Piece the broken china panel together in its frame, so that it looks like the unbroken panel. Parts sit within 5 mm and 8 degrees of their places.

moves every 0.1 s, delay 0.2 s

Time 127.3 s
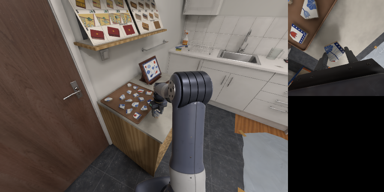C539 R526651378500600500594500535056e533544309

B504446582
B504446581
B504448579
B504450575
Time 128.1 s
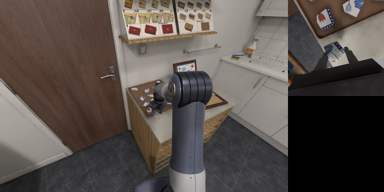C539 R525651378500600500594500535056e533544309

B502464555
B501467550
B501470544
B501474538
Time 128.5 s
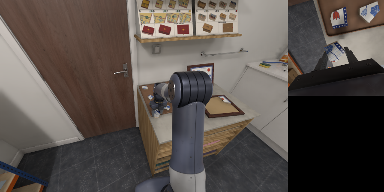C539 R525651378500600500594500535056e533544309

B501479532
B500484525
B500487520
B500492512
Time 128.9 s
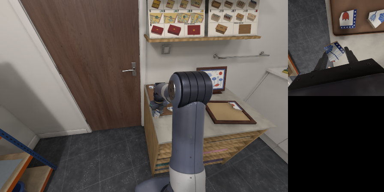C539 R525651378500600500594500535056e532544309

B500496505
B500496501
B500490500
B501481500
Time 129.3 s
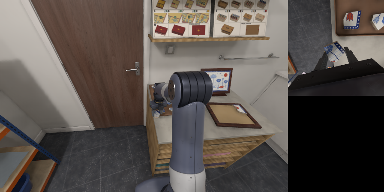C539 R526651378500600500594500535056e533544309

B501472499
B501465499
B501457500
B501450500
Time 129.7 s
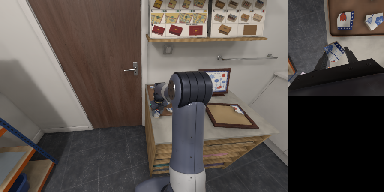C539 R526651378500600500594500535056e535544309

B501444499
B501440499
B501436499
B501435499
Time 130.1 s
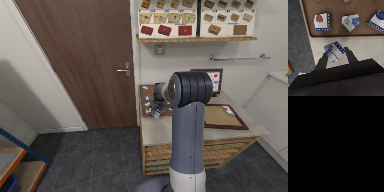C539 R526651378500600500594500535056e536544309

B501432499
B502430500
B502431500
B501433499
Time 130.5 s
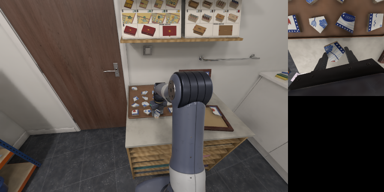C539 R526651378500600500594500535056e536544309

B501435499
B501440499
B501443500
B501449500
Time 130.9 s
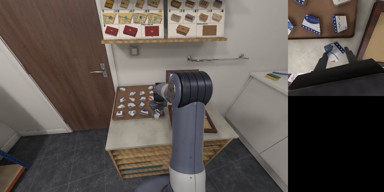C539 R525651378500600500594500535056e535544309

B501457499
B501462499
B501471500
B500479500
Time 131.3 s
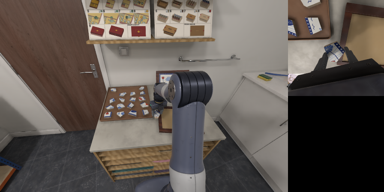C539 R525651378500600500594500535056e534544309

B500488500
hold
hold
hold
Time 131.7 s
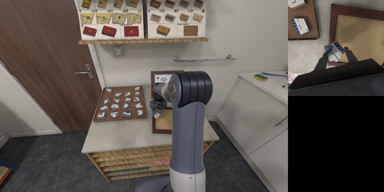C539 R525651378500600500594500535056e532544309

hold
R505499499500502500500
R511499498500505500500
R521499497500510500500
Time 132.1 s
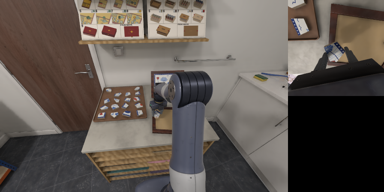C539 R526651378500600500594500535056e533544309

R531499496500514500500
R537499495500516500500
R539499494500518500500
R539499493500519500500
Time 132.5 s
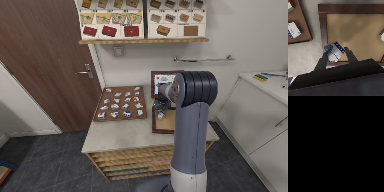C539 R536651377500600500598500519056e538543308

R537500493500518500500
R539502493500518499500
R540503493500518499500
R540504494500518500500
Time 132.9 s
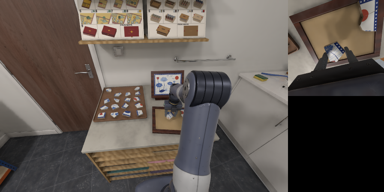C539 R553651375499600500600501490056e544543307

R538505495500518500500
R536507495500515499500
R532508495500511499500
R525508495500506500500
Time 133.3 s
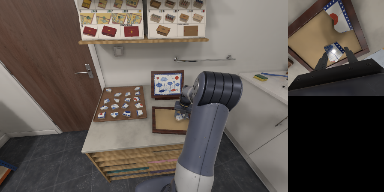C539 R570654372499600500593500464056e552545308

R519507496
R512507498
R506506499
R502504499
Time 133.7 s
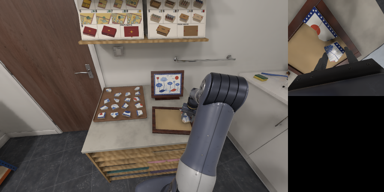C539 R581657371499600500590500457056e556547309

R500502499
hold
R500500499
hold
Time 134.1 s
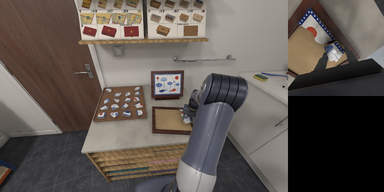C539 R581659370500600500590500457056e557547310

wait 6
R500500500
R500501500
R500503500
R500504500
R500505500
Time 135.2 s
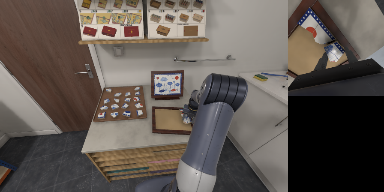C539 R582660371500600500590500457056e557548310

R500505500
R500504501
R500504501
R500504500
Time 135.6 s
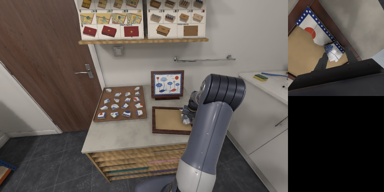C539 R582662371500600500590500457056e558549312

R499502500500501500500
hold
hold
hold
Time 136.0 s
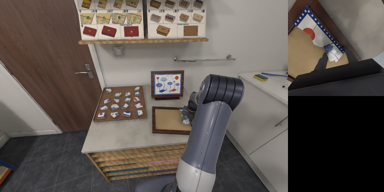C539 R581664371500600500590500456056e558550313

hold
hold
hold
R500500499
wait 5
R501500499501499500500
hold
